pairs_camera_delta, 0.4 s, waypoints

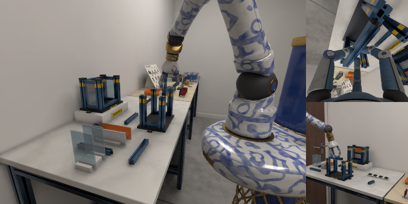R 72 -72 815, -12 86 49, -93 -26 25, 26, tips 0 -20 147, 18 11 145, -19 12 146. Base. Camera 355, 1 -96 -28

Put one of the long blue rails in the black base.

position x=-2 y=+7 z=+0 rotation rx=+0.0 ry=+0.5 rz=+0.1 grip=-15 thumb thumb_x=+0 thumb_y=+16 thumb_z=-7 index index_x=-6 index_y=-10 index_z=-4 middle middle_x=+5 middle_y=-10 middle_z=-4 | base forward=+0 left=+0 turn_left=+0.0
